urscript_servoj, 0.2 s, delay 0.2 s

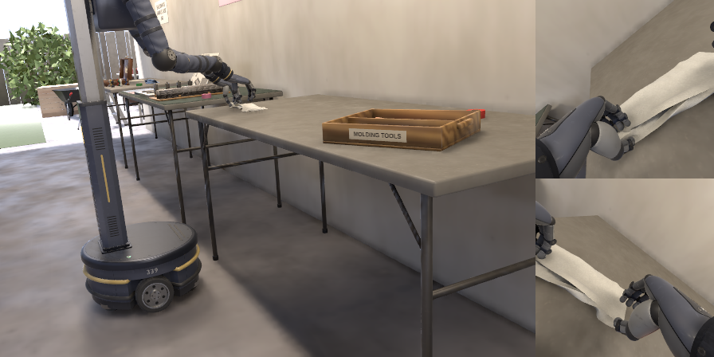R joints 13 12 -37 83 -13 -48 48, 550 -89 854, 17 5 -98, 99 1 17, 29, tips 15 25 124, 21 69 125, 4 69 125, -13 70 122, -27 72 109. L joints 32 24 -67 73 3 -46 69, 565 117 820, 6 -5 -100, -100 -1 -6, 20, tips 15 -29 124, 21 -63 125, 4 -65 125, -13 -62 121, -27 -65 109. Torso joints 881. Base. Camera -291 -2335 1086, 37 90 -25, 91 -40 -8
servoj([0.2209, 0.2165, -0.6540, 1.4494, -0.2275, -0.8333, 0.8325]) # right
rq_move(178) # right
set_thumb([0.015, 0.025, 0.124]) # right
set_index([0.021, 0.069, 0.125]) # right
set_middle([0.004, 0.069, 0.125]) # right
set_ring([-0.013, 0.070, 0.122]) # right
set_little([-0.027, 0.072, 0.109]) # right
servoj([0.5571, 0.4140, -1.1619, 1.2697, 0.0444, -0.7953, 1.2051]) # left
rq_move(202) # left
set_thumb([0.015, -0.029, 0.124]) # left
set_index([0.021, -0.063, 0.125]) # left
set_middle([0.004, -0.065, 0.125]) # left
set_ring([-0.013, -0.062, 0.121]) # left
set_little([-0.027, -0.065, 0.109]) # left
set_torso([0.881])
set_base([0.000, 0.000, 0.0000])

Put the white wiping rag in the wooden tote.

set_index([0.021, 0.068, 0.125]) # right
set_ring([-0.013, 0.069, 0.122]) # right
servoj([0.5655, 0.4171, -1.1669, 1.2690, 0.0657, -0.7953, 1.1865]) # left
rq_move(236) # left
set_thumb([0.015, -0.035, 0.124]) # left
set_index([0.021, -0.055, 0.125]) # left
set_middle([0.004, -0.057, 0.125]) # left
set_ring([-0.013, -0.055, 0.121]) # left
set_little([-0.027, -0.057, 0.109]) # left
set_base([0.000, 0.000, -0.0001])
